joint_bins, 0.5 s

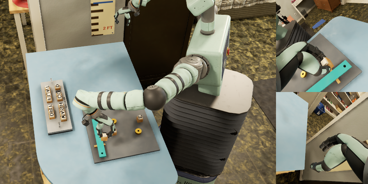R joints 93 70 -70 118 89 -90 101, 542 -171 163, 0 1 -100, 100 0 0, 47, tips 12 10 104, 17 70 105, 4 69 105. L joints 101 99 -110 86 159 -124 -104, 365 545 103, 1 23 -97, 87 48 12, 21, tips 13 -24 104, 18 -57 105, 4 -57 105. Torso joints 181. Base. Camera 41 1379 1308, 16 -67 -72, -95 -31 8

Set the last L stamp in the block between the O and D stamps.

130 129 129 129 130 127 128 149 128 128 128 128 128 128 128 128 128 148 120 112 117 127 154 180 18 128 128 128 128 128 128 128 128 128 126 128 128 128
